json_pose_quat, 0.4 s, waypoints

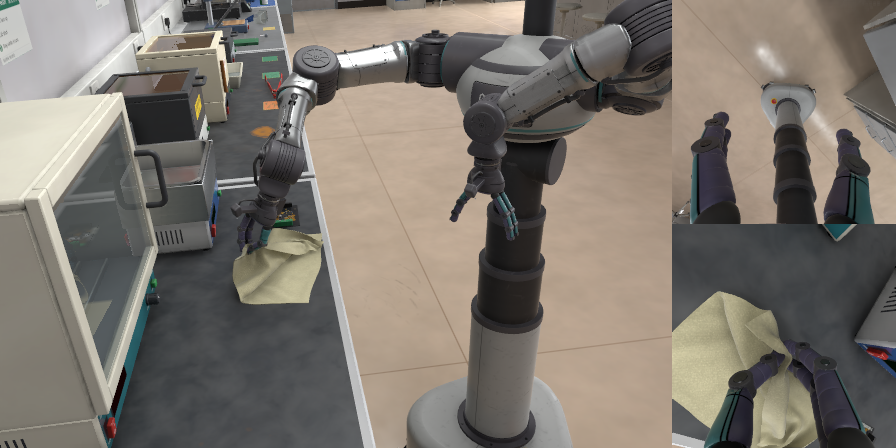R 452 -300 63, 27 -34 -90, -8 -94 33, 0, tips 0 -4 97, 8 4 98, -8 1 98. L 271 52 126, 0 0 -100, 0 -100 0, 83, tips 0 50 96, 8 -49 97, -8 -49 97. Camera 1039 396 569, -68 -57 -47, -62 78 -6
{"right": {"position": [0.452, -0.300, 0.063], "rotation": [0.171, 0.975, -0.018, 0.143], "gripper": 0.000, "thumb": [0.000, -0.004, 0.097], "index": [0.008, 0.004, 0.098], "middle": [-0.008, 0.001, 0.098]}, "left": {"position": [0.271, 0.052, 0.126], "rotation": [0.000, -1.000, 0.000, 0.000], "gripper": 0.083, "thumb": [0.000, 0.050, 0.096], "index": [0.008, -0.049, 0.097], "middle": [-0.008, -0.049, 0.097]}}

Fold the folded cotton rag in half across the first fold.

{"right": {"position": [0.448, -0.282, 0.073], "rotation": [0.268, 0.946, 0.055, 0.174], "thumb": [0.000, 0.010, 0.089], "index": [0.008, -0.008, 0.092], "middle": [-0.008, -0.010, 0.092]}, "left": {"position": [0.271, 0.051, 0.127]}}
